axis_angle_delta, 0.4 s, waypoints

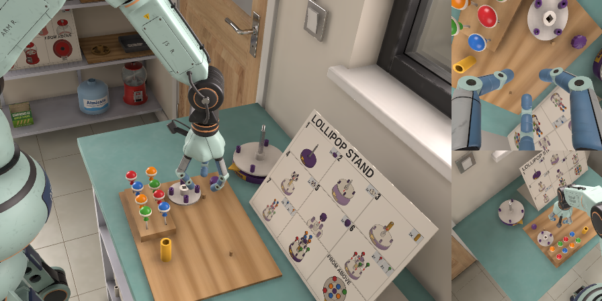R 445 -160 137, 1 1 -100, 100 8 1, 43, tips 0 -30 146, 25 14 146, -26 15 147. Base. Camera 114 -968 911, 34 71 -61, 92 -38 6

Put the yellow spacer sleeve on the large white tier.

position: -12.7 -8.6 -3.8; rotation: -0.06 0.09 -0.99 6.0; gripper: 4.4; thumb: 0.0 0.0 0.0; index: 0.0 0.0 0.0; middle: 0.0 0.0 0.0
base: 0.0 0.0 0.0
